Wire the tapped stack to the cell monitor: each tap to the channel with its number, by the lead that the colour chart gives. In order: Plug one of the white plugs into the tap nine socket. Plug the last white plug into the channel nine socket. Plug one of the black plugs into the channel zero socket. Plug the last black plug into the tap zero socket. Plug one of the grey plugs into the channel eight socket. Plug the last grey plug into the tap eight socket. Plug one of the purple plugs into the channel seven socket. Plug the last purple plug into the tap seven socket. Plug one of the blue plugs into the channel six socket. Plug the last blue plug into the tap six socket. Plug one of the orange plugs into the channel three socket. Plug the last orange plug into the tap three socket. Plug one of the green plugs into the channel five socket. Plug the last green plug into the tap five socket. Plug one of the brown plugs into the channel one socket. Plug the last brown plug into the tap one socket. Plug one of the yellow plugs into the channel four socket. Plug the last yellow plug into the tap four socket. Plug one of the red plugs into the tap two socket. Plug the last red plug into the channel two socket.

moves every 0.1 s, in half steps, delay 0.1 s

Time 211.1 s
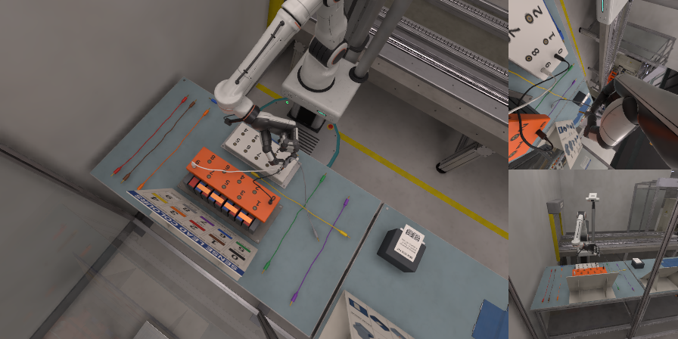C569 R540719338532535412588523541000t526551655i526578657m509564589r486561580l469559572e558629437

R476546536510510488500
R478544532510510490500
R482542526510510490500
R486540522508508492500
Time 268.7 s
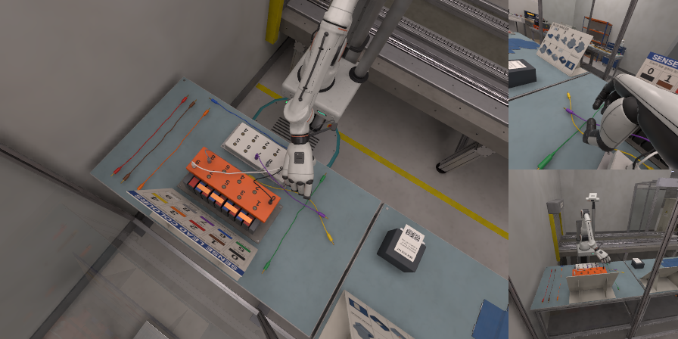C569 R567750325533590470473479406013t524543654i524591657m509561605r486557594l470555584e577625440

R539542459512528472500
R532550466512518478500
R520544478510510488500
R510530490
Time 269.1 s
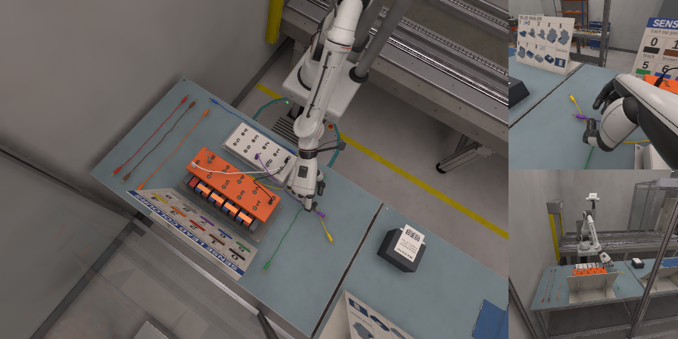C569 R576758316546584471451497413013t524543654i524591657m509561605r486557594l470555584e576628428

R502512498500500500500
hold
R498498502
hold
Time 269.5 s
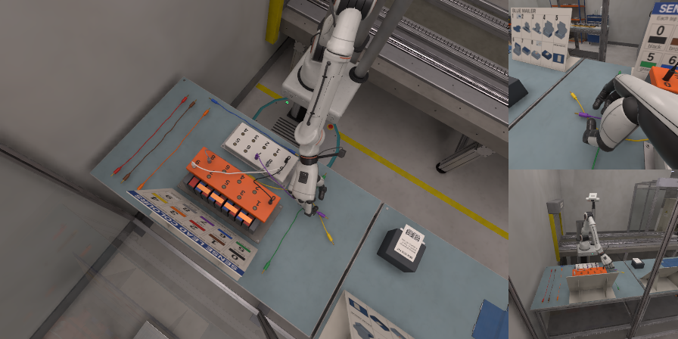C569 R578762314548584473450500413013t524543654i524591657m509561605r486557594l470555584e576630424

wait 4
R498498502
hold
hold
hold
R502500496
R506504488
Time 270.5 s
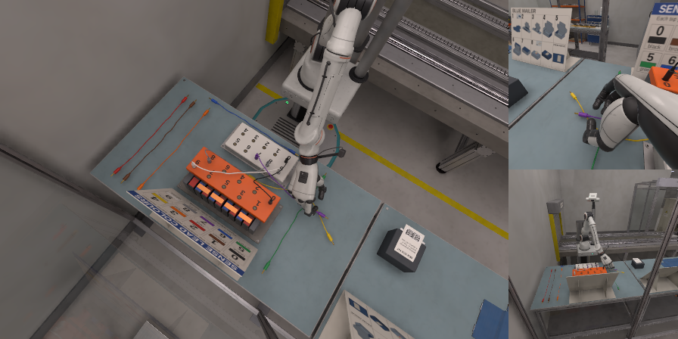C569 R578762314547584472450500413013t524543654i524591657m509561605r486557594l470555584e576630424

R512510476
R516520468
R516532470
R510540480
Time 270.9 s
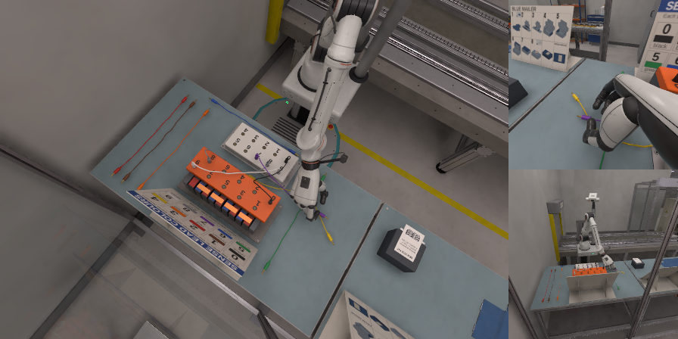C569 R580765309548584473450500413013t524543654i524591657m509561605r486557594l470555584e576632419

R504534492500500500500
R500524500
R500514502
R500510502
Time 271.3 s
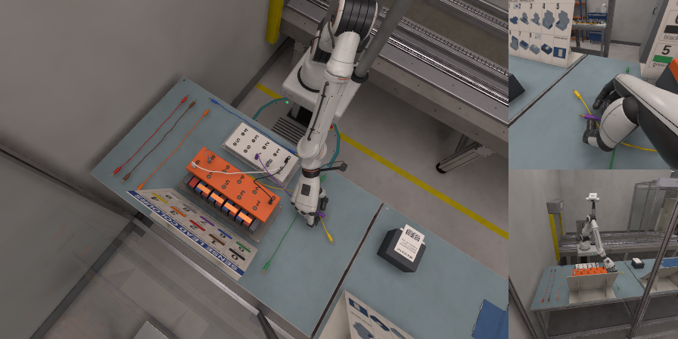C569 R582773306548584473451501413013t524543654i524591657m509561605r486557594l470555584e575637412

hold
R498500504
hold
hold
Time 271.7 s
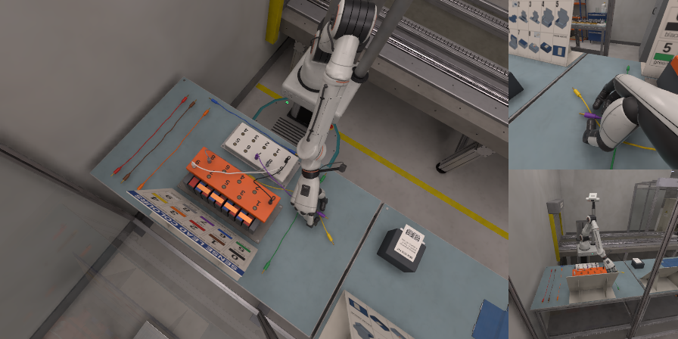C569 R582774306548584473450500413013t524543654i524591657m509561605r486557594l470555584e575637411

R500498502
Rt500502500i500496499
Rt500504500i501494499
Rt500504500
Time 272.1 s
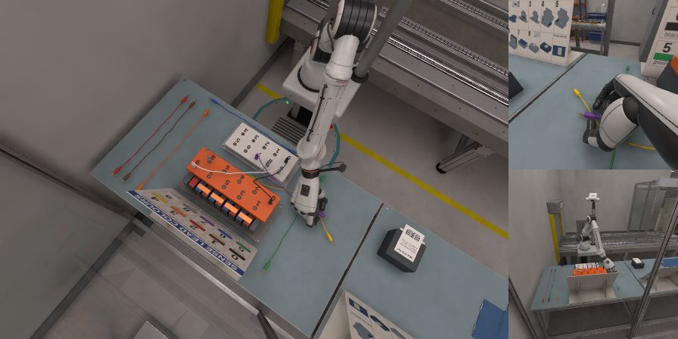C569 R582774306548584473450500413012t524543654i524590657m509561605r486557594l470555584e575637411

Rt500503500i501495500
Rt500502500i500496500
Rt500503500i500495500
Rt500503500i500495500
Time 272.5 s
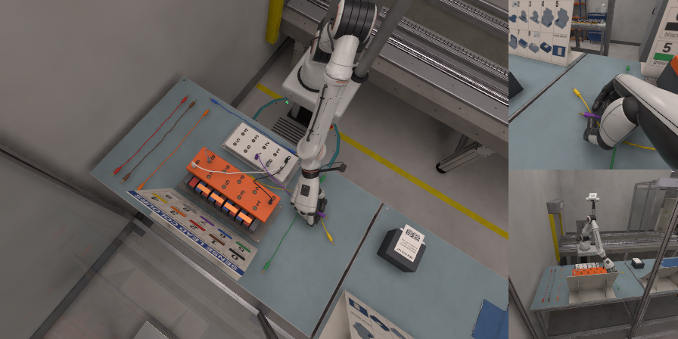C569 R582774306548584473450500413004t524547655i526584656m509561605r486557594l470555584e575637411

Rt500504500i501495500
Rt500504500i501495500
Rt500504500i501495500
Rt500501499i500498499
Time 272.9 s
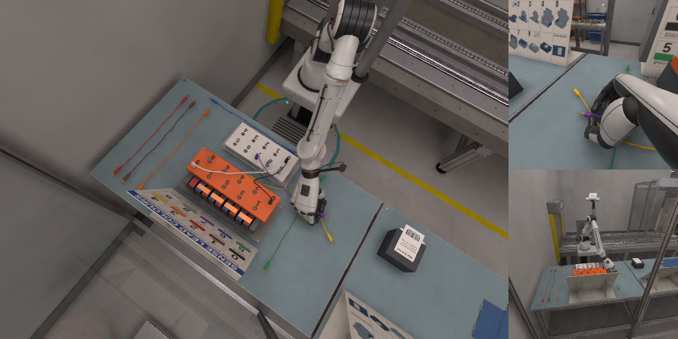C569 R582774306548584473450500413000t524551655i526579657m509561605r486557594l470555584e575637411

Rt500504498i500495498m500500498r500500497l501500498
Rt501507497i501493497m500499495r500500496l501501496
R500492504498500500500i501493497r500500496
R500484506m500500495r500500496l501501496
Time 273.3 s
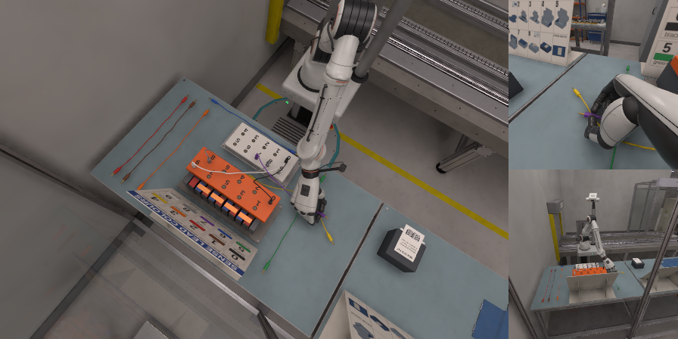C569 R582774306548584473450500413000t524551655i526578658m509561603r486557591l470556582e575637411

R500478510498500502500t501506498i501495497m500500495r500500496l501501497
R500472514496500502500t500505498i501496498r500500496l500501497
R494464530496500504500m500501497r499501496l500501497
R481454546496498510500
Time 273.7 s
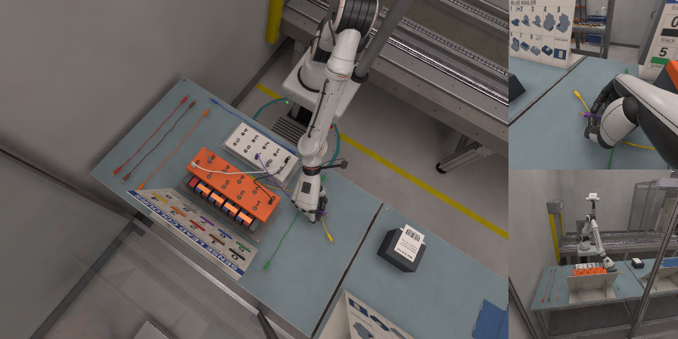C569 R582770307547584471450498413000t524551656i526577658m509561596r486557587l470557578e576635414

R457442561498498522500r499502498
R435438571500498532500i501495497m500501499
R425440567503494538500t501506497i501494497m500501498r500502498l500500499
R421450557505490542500t501507497m500501497r500501497l500501498
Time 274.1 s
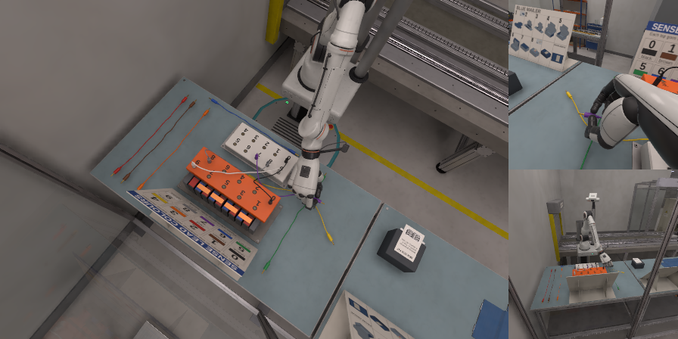C569 R573759319534589470452489413000t524551656i526577658m509562595r486559584l470558576e578627432

R421456545505488544500i501493496m500501496r500501497l500501498
R419458541505488542500t501508496r500502498l500501498
R416460537504494536500r500502498
R410460535502502532500m500500499
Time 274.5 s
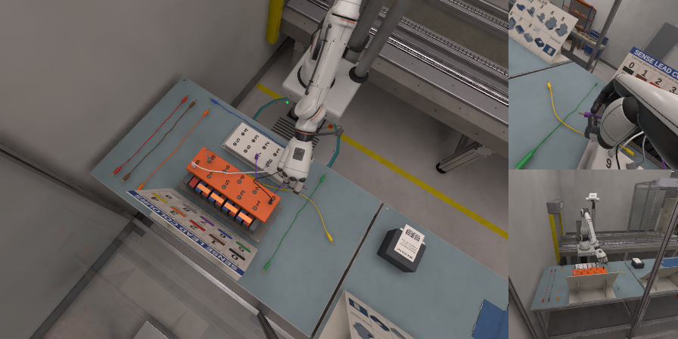C569 R554749330507596474464478410000t524551656i526577658m509564590r486560581l469559573e581623448

R408460531498510526500
R404460529496514524500
R400460527496518520500
R396460523496522518500
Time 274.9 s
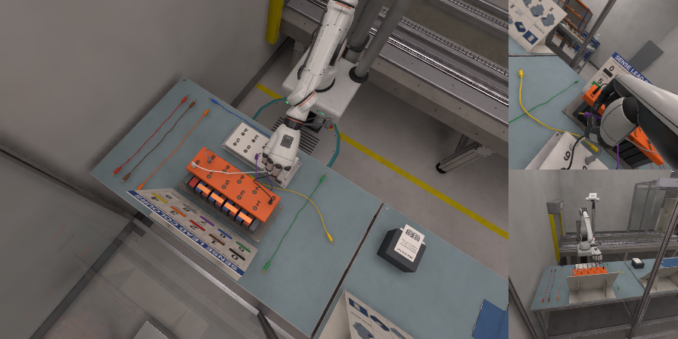C569 R534741337487595472464469412000t524551655i526577658m509564589r486561580l469559573e583622456

R396464517500522520500
R398466513502518526500
R406468509508512536500
R414474505513506546500
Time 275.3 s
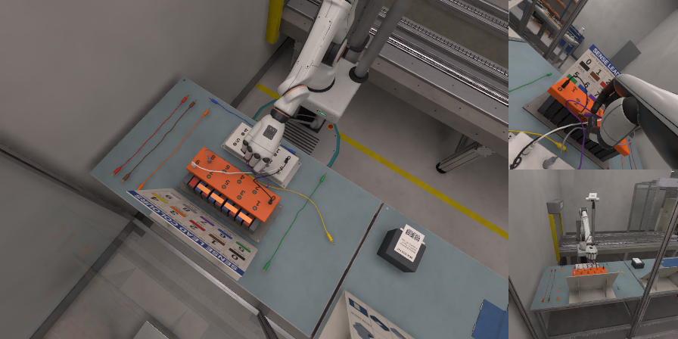C569 R512733340470592474457463418000t524551655i526578658m509564589r486561580l469559573e583622457

R420478497519502550500
R426482493523502548500
R434484489527502544500
R436486487529502540500
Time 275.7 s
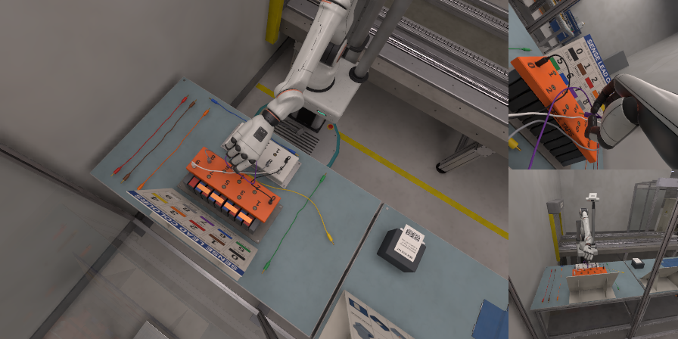C569 R494727341441580487467461414000t524551655i526578658m509564589r486561580l469559572e580623451

R440488483532502534500
R444490481534502530500
R450494477534502524500
R456498475532502520500
